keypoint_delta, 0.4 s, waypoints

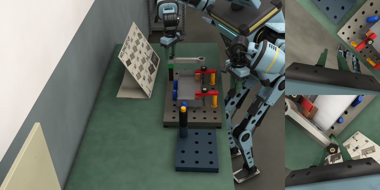R 81 968 1680, -1 100 -1, -65 -1 -76, 43. L 344 928 1288, 0 100 0, -39 0 92, 31. Base. Camera 1165, -4 59 81, 100 7 0

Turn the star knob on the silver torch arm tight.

R499500500453499515550500485 L500500500 B500500500
